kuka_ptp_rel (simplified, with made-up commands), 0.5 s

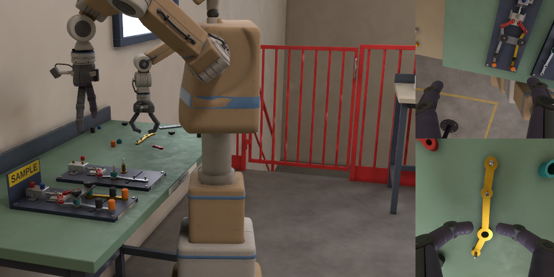R joints 92 70 -122 87 -59 2 117, 320 -529 885, 0 0 -100, 98 -17 0, 30, tips 0 -24 130, 0 23 130. L joints 142 42 -127 117 -74 33 -112, 338 314 1152, 0 0 -100, 0 -100 0, 126, tips 0 75 146, 0 -74 147. Torso joints 592. Base. Camera -13 1616 1472, 3 -96 -27, -100 -3 0

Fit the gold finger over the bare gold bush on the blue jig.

R: PTP_REL {A1 -4.40, A2 -2.42, A3 -0.05, A4 -2.67, A5 4.17, A6 0.10, A7 0.33}
R: GRIP(13.6)
R: SET_thumb({thumb_x 0.0, thumb_y 4.2, thumb_z 0.1})
R: SET_index({index_x 0.0, index_y -7.4, index_z 0.0})
